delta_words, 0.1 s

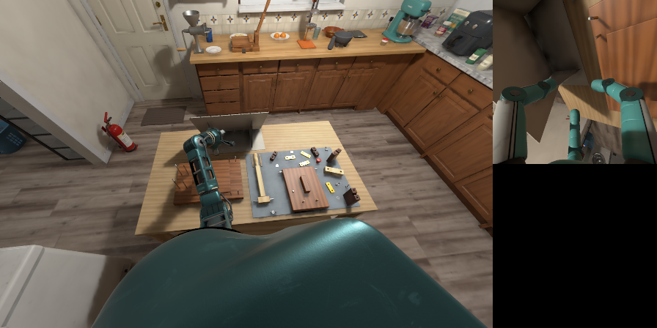R -165 634 555, -12 85 52, -69 31 -66, 63, tips 0 -42 153, 34 19 153, -34 19 153. Base. Head -36 56. Camera 834, 0 83 56, 100 0 0

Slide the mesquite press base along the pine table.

R left 12 down 13 away 6 tipnear 1 ccw 14 tipright 9 open 1t500502500i501501500m499501500 B500500500
